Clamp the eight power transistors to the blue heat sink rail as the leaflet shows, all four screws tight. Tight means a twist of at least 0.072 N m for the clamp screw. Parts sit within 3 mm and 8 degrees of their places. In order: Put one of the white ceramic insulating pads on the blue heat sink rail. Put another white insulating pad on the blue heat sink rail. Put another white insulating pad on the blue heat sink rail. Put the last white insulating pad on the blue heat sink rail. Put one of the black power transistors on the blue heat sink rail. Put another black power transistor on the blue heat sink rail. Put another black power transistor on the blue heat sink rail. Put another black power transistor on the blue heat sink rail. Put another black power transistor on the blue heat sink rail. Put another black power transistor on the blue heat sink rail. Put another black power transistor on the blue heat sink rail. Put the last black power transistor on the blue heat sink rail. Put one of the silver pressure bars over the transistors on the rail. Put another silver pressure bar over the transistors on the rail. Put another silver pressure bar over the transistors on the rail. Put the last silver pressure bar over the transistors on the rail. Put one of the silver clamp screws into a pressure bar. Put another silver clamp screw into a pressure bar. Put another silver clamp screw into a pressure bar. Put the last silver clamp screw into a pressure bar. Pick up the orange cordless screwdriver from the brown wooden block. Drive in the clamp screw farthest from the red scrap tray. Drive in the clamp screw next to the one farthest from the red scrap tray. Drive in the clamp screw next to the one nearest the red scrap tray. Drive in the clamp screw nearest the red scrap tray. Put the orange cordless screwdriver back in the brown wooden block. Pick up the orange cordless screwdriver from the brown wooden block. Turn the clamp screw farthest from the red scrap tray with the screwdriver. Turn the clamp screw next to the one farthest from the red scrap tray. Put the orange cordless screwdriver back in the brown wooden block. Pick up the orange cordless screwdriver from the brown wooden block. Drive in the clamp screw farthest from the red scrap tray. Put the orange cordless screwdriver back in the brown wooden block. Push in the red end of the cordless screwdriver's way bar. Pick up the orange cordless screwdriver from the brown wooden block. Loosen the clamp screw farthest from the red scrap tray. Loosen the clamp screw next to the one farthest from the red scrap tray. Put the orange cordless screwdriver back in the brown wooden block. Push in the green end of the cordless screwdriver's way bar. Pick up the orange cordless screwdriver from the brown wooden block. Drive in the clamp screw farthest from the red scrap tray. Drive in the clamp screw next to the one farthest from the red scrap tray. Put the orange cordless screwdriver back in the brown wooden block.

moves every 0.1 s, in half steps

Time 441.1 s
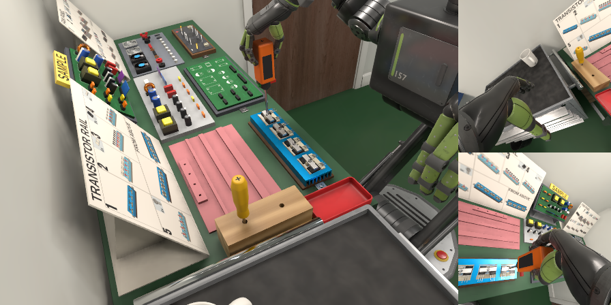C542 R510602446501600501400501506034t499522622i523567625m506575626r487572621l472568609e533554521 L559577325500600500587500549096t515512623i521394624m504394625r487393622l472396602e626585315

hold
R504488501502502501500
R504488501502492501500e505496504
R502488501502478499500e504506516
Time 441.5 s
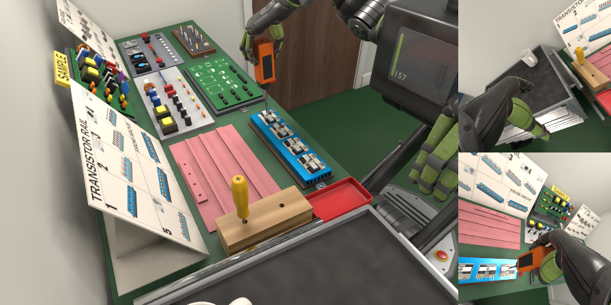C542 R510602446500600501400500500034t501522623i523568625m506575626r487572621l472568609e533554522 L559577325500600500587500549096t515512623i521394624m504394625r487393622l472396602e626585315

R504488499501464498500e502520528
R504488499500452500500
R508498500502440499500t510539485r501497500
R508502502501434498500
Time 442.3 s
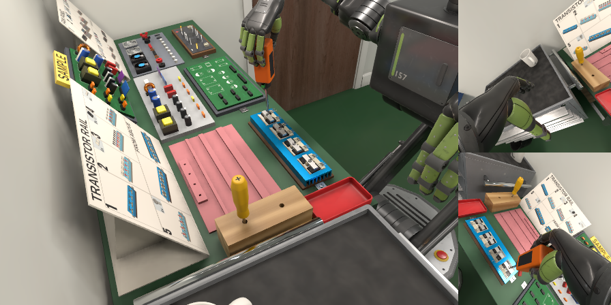C542 R512600446500600502439501421035t504523623i522570625m505575626r486571622l472568609e534571538 L559577325500600500587500549096t515512623i521394624m504394625r487393622l472396602e625585315

R508496502500430500500t506538485r502495499
R505496504500430500500
R505498504501430498500e492512498
R505498504500432500500
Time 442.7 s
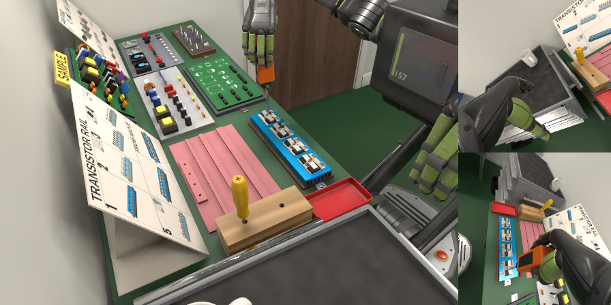C542 R512601447500600502487502401035t501523622i522569625m505575626r486571622l472568609e532576539 L559577325500600500587500549096t515512623i521394624m504394625r487393622l472396602e625585315

R505496506500432500500t508538486i499479493
R502496507500432500500
R503496505498430499500e480492471
R503494505500430500500
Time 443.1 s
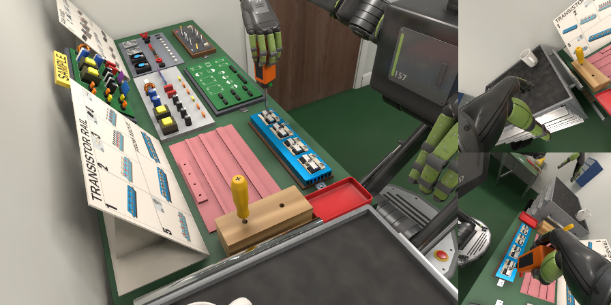C542 R513601448500600501538501407034t499523622i523568625m505575626r486572622l472568609e528577534 L559577325500600500587500549096t515512623i521394624m504394625r487393622l472396602e625585315

R503494505500432500500
R503496503500432500500
R501496504500430500500e475488453
R501496504500432500500
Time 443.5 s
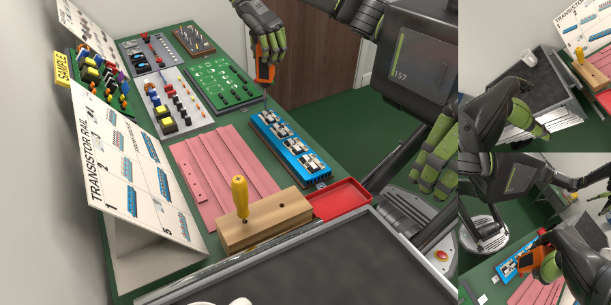C542 R512600449500600501579501439034t499523622i523568625m505575626r486572622l472568609e523575525 L559577325500600500587500549096t515512623i521394624m504394625r487393622l472396602e625585315

R501496504500432500500
R501498504500432500500
R499496504500438500500e482488449
R499496502500448500500
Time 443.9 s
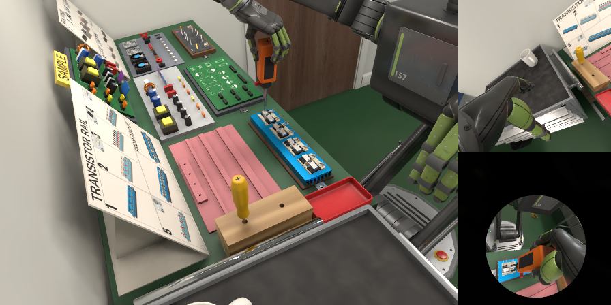C542 R512600449500600500599500483034t499523622i523568625m505575626r486572622l472568609e518573514 L559577325500600500587500549096t515512623i521394624m504394625r487393622l472396602e626585315

R501496502500468500500
hold
hold
Rt510537487i498481493m500484495r502493498
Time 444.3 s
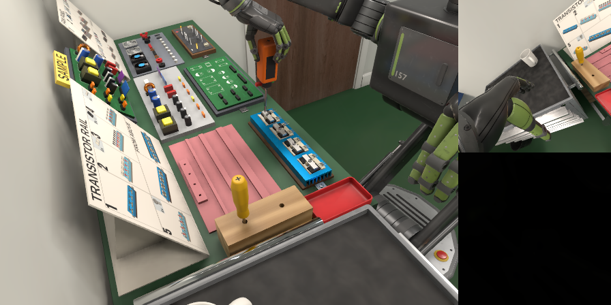C542 R512600450500600500600500493034t499523622i522568625m505575626r486572622l472568609e517573511 L559577325500600500587500549096t515512623i521394624m504394625r487393622l472396602e626585315

R502494501500500500500
R502492499
R502490499
R502486501
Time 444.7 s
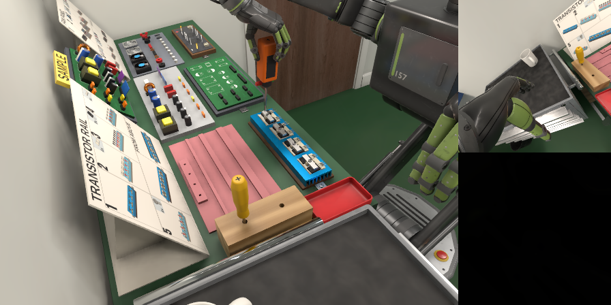C542 R512599449501600501600500493033t498523621i522567625m506575626r487572622l472568609e517573510 L559577325500600500587500549096t515512623i521394624m504394625r487393622l472396602e626585315

R502480501
R502476501e506480494
R502472501500502500500e509476497
R502466492500512500500t512537488i498482494e506480494
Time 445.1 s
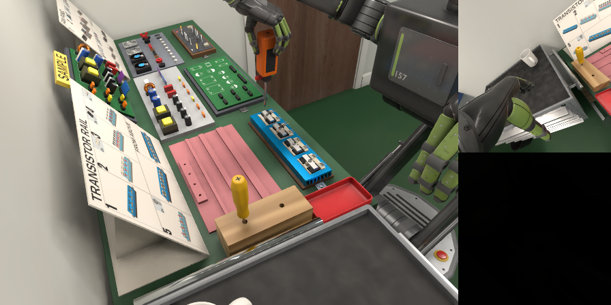C542 R512594449501600501600500491033t498523621i522567625m506575626r487572622l472568609e518569510 L559577325500600500587500549096t515512623i521394624m504394625r487393622l472396602e626585315

R501464482498524501500e506480494
R502468473498530501500
R504474468498534499500
R505478464498536499500
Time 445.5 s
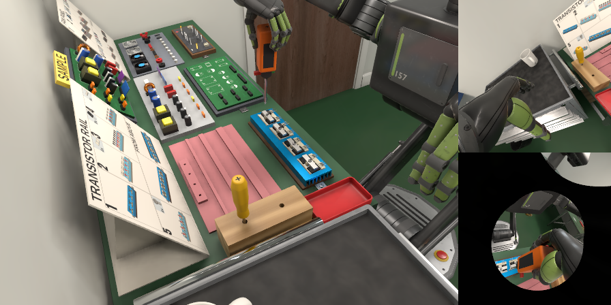C542 R512589442501600500595499468034t498523622i522567625m506575626r487572621l472568609e519566508 L559577325500600500587500549096t515512623i521394624m504394625r487393622l472396602e626585315

R505482462498536501500
R505486462496536501500
R507488464496536501500e508488507
R507488464498536501500
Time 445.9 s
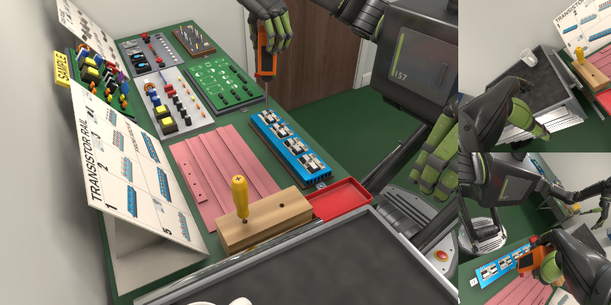C542 R513586434500600498582499443034t498523622i522567625m506575626r487572621l472568609e520564508 L559577325500600500587500549096t515512623i521394624m504394625r487393622l472396602e626585315

R505488462498536501500t513537487r501494498
R504490459496536501500e499502498
R504490459496538501500
R503492461496536499500
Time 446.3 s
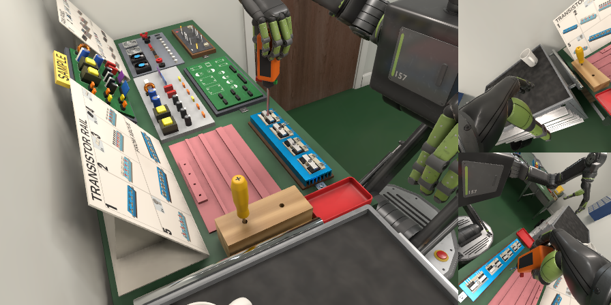C542 R513585424499600496563498422034t499522622i522567625m506575626r487572621l472568609e521563508 L559577325500600500587500549096t515512623i521394624m504394625r487393622l472396602e626585315

R506490460496536501500
R504492459498536501500
R504492459498536501500
R504494459498536501500
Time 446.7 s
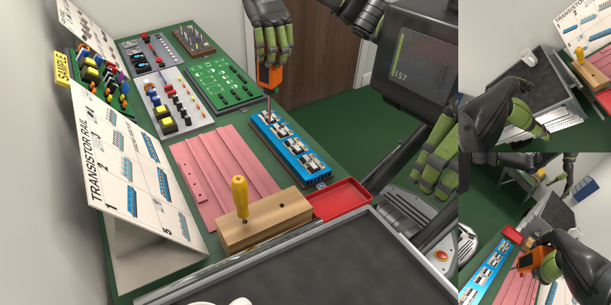C542 R514584415498600495539497408034t499523622i522567625m506575626r487572621l472568609e522560507 L559577325500600500587500549096t515512623i521394624m504394625r487393622l472396602e625585315

R502494459496536501500e513474491
R503494461496536501500e516470490
R505492462498536501500e517470486
R506494460498536501500e518470481
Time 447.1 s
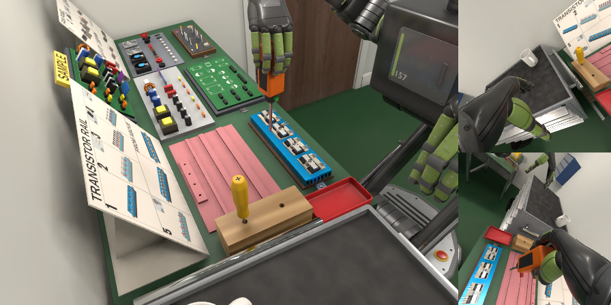C542 R514584406496600495513495401034t499523622i522567625m506575626r487571621l472568609e525554504 L559577325500600500587500549096t515512623i521394624m504394625r487393622l472396602e626585315

R505496457498536501500e520468477
R503496455498534501500e520466468
R505496449498530501500e519466458
R505496437498518499500e512476441
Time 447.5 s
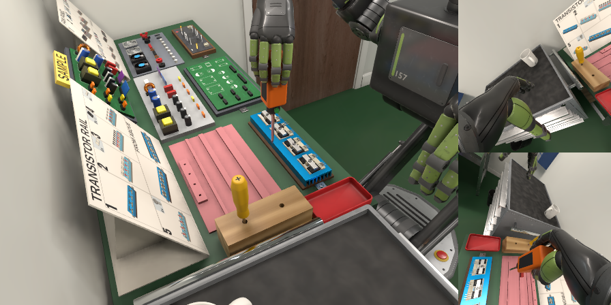C542 R514584394494600495489494401034t499523622i522567625m506575626r487571621l472568609e529547497 L559577325500600500587500549096t515512623i521394624m504394625r487393622l472396602e626585315

R502494423e504488424
R500498416e502496417
R501502415e503502413
R499506414e504510411
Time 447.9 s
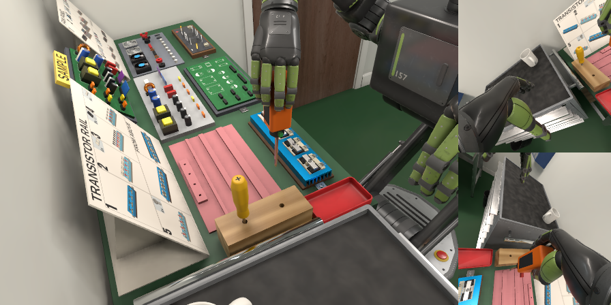C542 R514585375495600495488494401034t499523622i522567625m506575626r487571621l472568609e530545479 L559577324500600500587500549096t515512623i521394624m504394625r487393622l472396602e626585315

R497512420e505518414
R495514434e505520428
R492516452
R494506477
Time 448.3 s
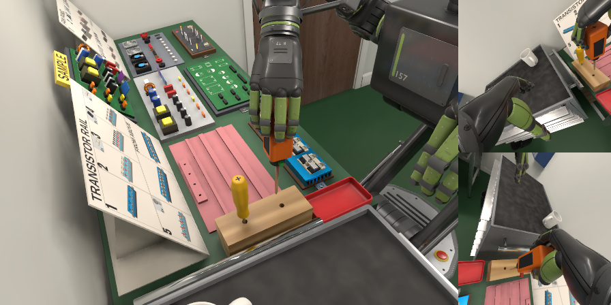C542 R513589361495600495488494401034t499523622i522567625m506575626r487571621l472568609e531550463 L559577324500600500587500549096t515512623i521394624m504394625r487393622l472396602e626585315

R499500496
hold
hold
hold
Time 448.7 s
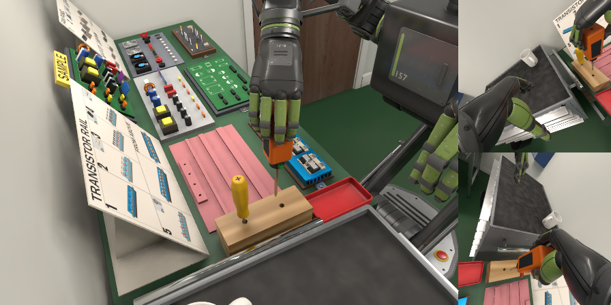C542 R513589361495600494488494401034t499523622i522567625m506575626r487571621l472568609e531550462 L559577325500600500587500549096t515512623i521394624m504394625r487393622l472396602e625585315

hold
R501498502500492500500
R506502502501484498500
R506508500502482494500
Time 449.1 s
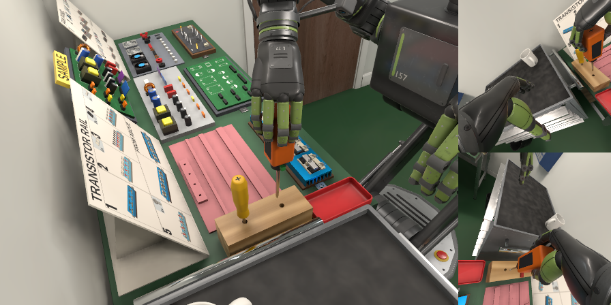C542 R513590361497600494496494400034t499523622i522567625m506575626r487571621l472568609e529552461 L559577325500600500587500549096t515512623i521394624m504394625r487393622l472396602e626585315

R504510499502482494500
R504512501501488498500
R503512503
hold
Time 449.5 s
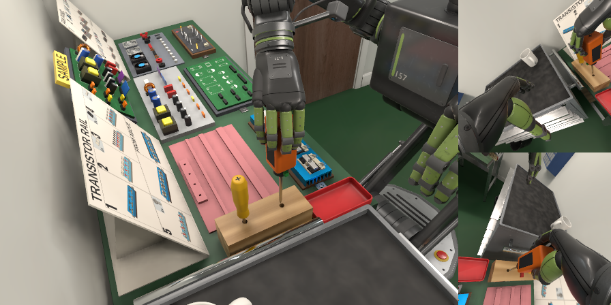C542 R514593360499600495503495400034t499523622i522567625m506575626r487571621l472568609e527556460 L559577324500600500587500549096t515512623i521394624m504394625r487393622l472396602e626585315

hold
R501496504
hold
R501498502
R506502502
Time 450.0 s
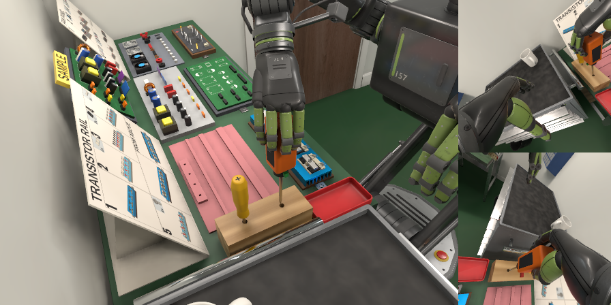C542 R514593360499600495502495400034t499523622i522567625m506575626r487571621l472568609e527556460 L559577325500600500587500549096t515512623i521394624m504394625r487393622l472396602e626585315

R510506503
R507508504
R501512502
R499534504e494510500
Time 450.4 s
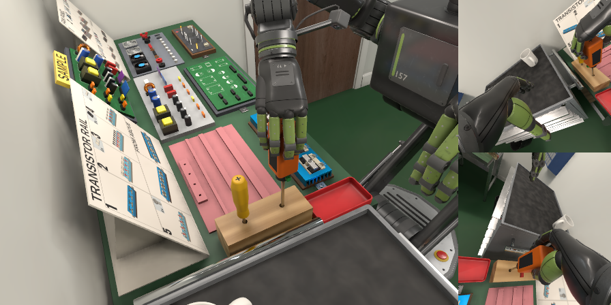C542 R515597360499600495502495400034t499523622i522567625m506575626r487571621l472568609e526557461 L559577325500600500587500549096t515512623i521394624m504394625r487393622l472396602e626585315

R496554505501500498500e489516503
R499552504e487518502
R499540502e490514499
R502530501e494512498
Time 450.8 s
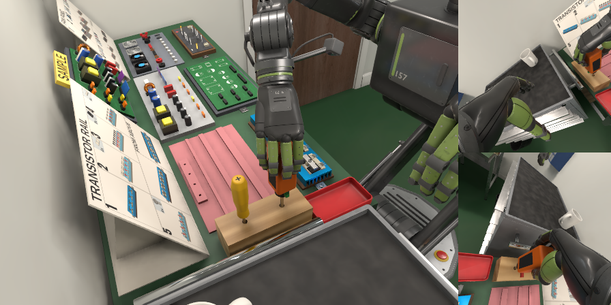C542 R514609360500600495502495400034t499523622i522567625m506575626r487571621l472568609e524560461 L559577325500600500587500549096t515512623i521394624m504394625r487393622l472396602e626585315

R501524502e496510499
R503514503
R501500502
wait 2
R501498502t508529493i498486496m499488497r501496499
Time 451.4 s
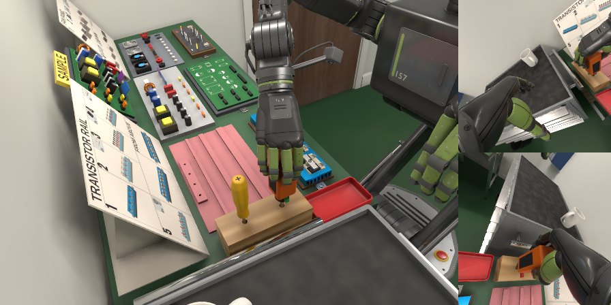C542 R514611360499600495502495400034t499523622i522568625m506575626r486571621l472568609e523561461 L559577325500600500587500549096t515512623i521394624m504394625r487393622l472396602e626585315

Rt503510499i499495499m499496499r500499500
Rt500499500i500501500m500501500r500501500l500501500
Rt500497500i500503500m500503500r500503500l500504500
Rt500496500i500505500m501505500r500505500l500506500
Rt509483501i500518500m499515499r500515501l500519500
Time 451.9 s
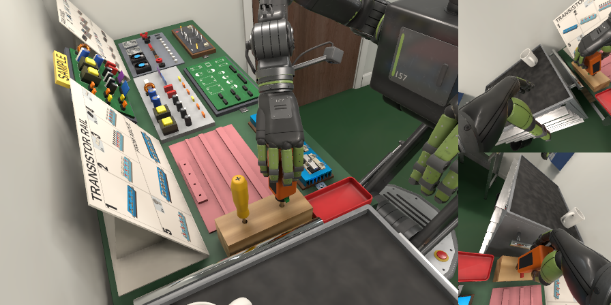C542 R514611360499600495502495400041t498519622i522571625m506578626r486574621l472571609e523561461 L559577325500600500587500549096t515512623i521394624m504394625r487393622l472396602e625585315

Rt512478501i499524500m499521499r501525500l499522498
Rt512484501i499518500m498512499r501516500l501516497
Rt508494501l501507498
hold
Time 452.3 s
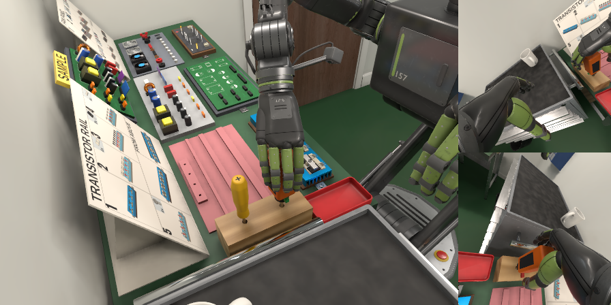C542 R514611360499600495502495400081t513499624i522594625m504595625r487595621l473594607e523561461 L559577325500600500587500549096t515512623i521394624m504394625r487393622l472396602e625585315

Rt503500501
Rm500499500l500502499
R499494502
R499490502
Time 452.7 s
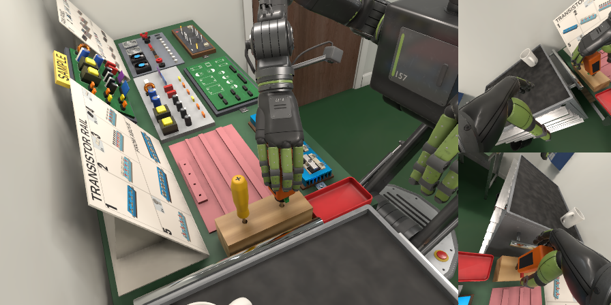C542 R514611360500600495502495400081t515499625i521594625m504595625r487595621l473596607e523561461 L559577325500600500587500549096t515512623i521394624m504394625r487393622l472396602e625585315

R499484502
R499466504l500499501
R498446506
R495430511497504497500l499500500e511480505
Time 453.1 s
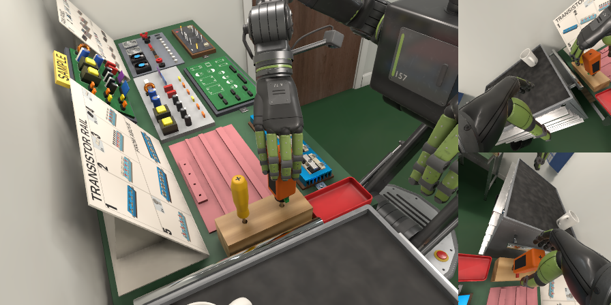C542 R514602360500600495502495400080t515499625i521594625m504594625r487595621l473595607e524559461 L559577325500600500587500549096t515512623i521394624m504394625r487393622l472396602e625585315

R492428520494508492500e507478519
R483450535488514486500l500501500e491488543
R477482543482520482500
R473504546481522480500
